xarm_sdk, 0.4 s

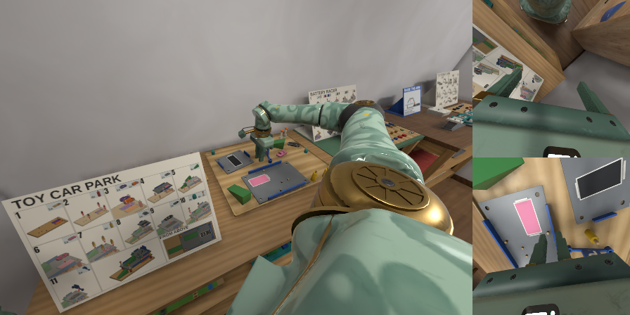R 387 -585 98, -1 -1 -100, 88 -48 0, 18. L 386 138 263, -1 -1 -100, -1 100 -1, 110. Base. Head -54 39. Camera 143 -70 542, 46 -63 -62, -81 -59 0
right.set_servo_cartesian([386.9, -584.9, 97.6, -179.9, 0.7, 61.4])
right.set_gripper_position(143)
left.set_servo_cartesian([386.5, 138.2, 263.2, -179.7, -0.4, -179.5])
left.set_gripper_position(850)
base.move(0.0, 0.0, 0.0)
head.move(-53.9, 38.5)

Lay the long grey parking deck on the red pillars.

right.set_servo_cartesian([388.5, -584.3, 50.9, -180.1, 0.0, 61.3])
left.set_servo_cartesian([386.6, 138.2, 263.1, -179.7, -0.4, -179.5])
base.move(0.2, 0.1, 0.0)
